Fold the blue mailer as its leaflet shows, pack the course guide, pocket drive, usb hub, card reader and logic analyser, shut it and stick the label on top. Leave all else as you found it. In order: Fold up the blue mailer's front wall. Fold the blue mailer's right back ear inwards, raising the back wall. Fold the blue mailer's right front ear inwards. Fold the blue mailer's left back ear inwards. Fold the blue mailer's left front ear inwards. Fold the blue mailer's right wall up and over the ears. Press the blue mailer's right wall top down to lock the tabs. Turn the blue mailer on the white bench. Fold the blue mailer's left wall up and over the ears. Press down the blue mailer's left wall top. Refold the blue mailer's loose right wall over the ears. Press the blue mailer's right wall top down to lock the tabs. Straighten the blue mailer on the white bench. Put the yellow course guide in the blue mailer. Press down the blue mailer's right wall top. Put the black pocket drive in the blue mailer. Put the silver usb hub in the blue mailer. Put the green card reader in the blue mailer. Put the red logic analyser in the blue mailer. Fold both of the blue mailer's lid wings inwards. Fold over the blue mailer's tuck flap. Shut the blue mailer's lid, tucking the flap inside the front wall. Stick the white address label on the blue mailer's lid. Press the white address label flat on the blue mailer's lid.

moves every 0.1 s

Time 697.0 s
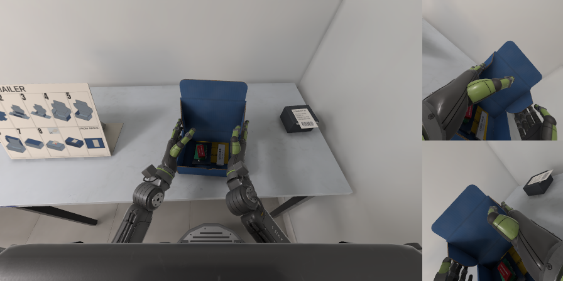C554 R505609334435514575575500566049t553588574i528649589m504654602r482645597l460622585e563626226 L486611331588509546546505411083t577448602i527355595m504346600r482356598l460377585e431623217 E500555

Li500497496m500501502
Ri500501497 Li500495493
Ri499497504m500499501 Lm500501502
Rt499500499i499496506m500498502r500500501 Li500501501m500502503
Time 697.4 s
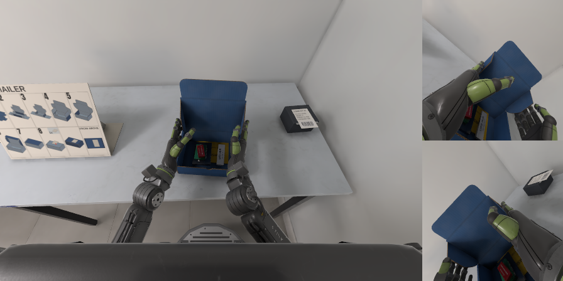C554 R505609334435514575575500566048t553588574i528648591m504653602r482645597l460622585e563626226 L486611331588509547546505412085t577448602i528351589m504345600r482356598l460377585e431623216 E500555

Rt500500499i498497504m500499501 Li500505507m500504505
Rt501500500i498501499 Li500506507m500504504
Ri498504494m500501499r500500499 Lm500502502
Rt499500500r500501498 Li500502502m500500499
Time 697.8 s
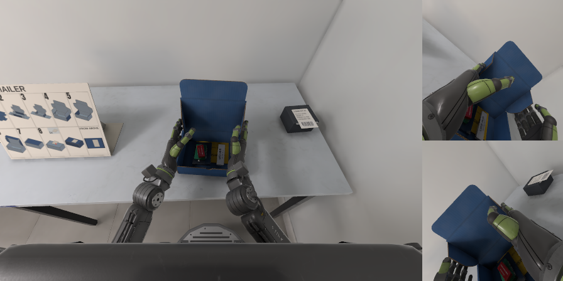C554 R505609334435514575575500566047t554588574i526648592m504653602r482645598l460622585e563626226 L486611331588509547546505412081t577448602i527357596m504347602r482356598l460377585e431623216 E500555

Rt499500500i500504493r500503496 Li500501502m500500499
Ri501500499r500505493 Li499505506
R502500500i501499502r499505493 L499499500i499505506
R509499499i502499502r499505493 L491500501i499505506
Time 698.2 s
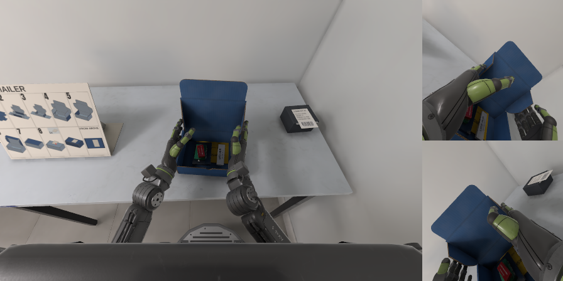C554 R506609334435514575575500566047t553588574i526647592m504653602r482648595l460622585e563626226 L486611331588509546546505411080t577448602i527359600m504347602r482356598l460377585e430623217 E500555

R517499498t501500501i503500499r499503496 L483500501i499503504
R520499497t501500500i503501498r500499501e521495496 L480500501i499500501
R521499496500499501500t500500499i503503495r500497504 L479499501i500496496
R522497494498495502500t499500499i501504493r501496505 L481496500496500499500i500495494
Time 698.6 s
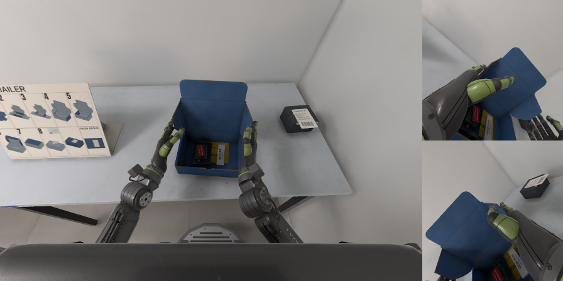C554 R514609333434513574574501567047t553588574i530647592m504653602r482647595l460622585e571624224 L477611331588509546546505411080t577448602i526358599m504347602r482356598l460377585e421621217 E500555

R523494491496491504500i499502498 L483493499492500498500i501496495
R523493490495490505500i498499501 L484491499491501497500i500499498e486496501
R524493490495490505500i498498503 L483491499491501497500i500501500
R523493490495489505500t501500501i498496505 L482491499490501497500
